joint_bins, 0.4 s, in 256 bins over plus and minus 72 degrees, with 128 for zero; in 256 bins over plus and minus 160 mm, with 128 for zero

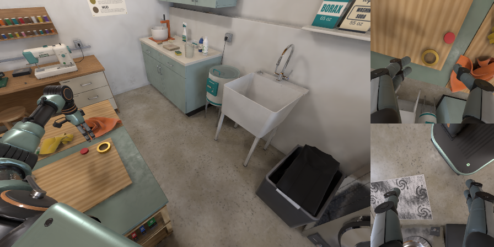R joints -41 8 86 6 -56 -50, 52 -300 640, -18 -4 -98, 61 78 -15, 126, tips 0 -75 146, 12 74 147, -12 74 147. L joints 18 66 62 60 -95 -132, 414 693 1033, -1 0 -100, 29 96 0, 85, tips 0 51 145, 12 -50 147, -12 -50 147. Torso joints 822. Base. Camera 130 33 1588, 67 26 -69, 37 -93 0

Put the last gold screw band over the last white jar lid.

128 128 128 128 128 128 255 128 128 128 128 128 128 128 128 128 129 128 127 127 128 128 173 128 128 128 128 128 128 128 128 128 128 132 130 125
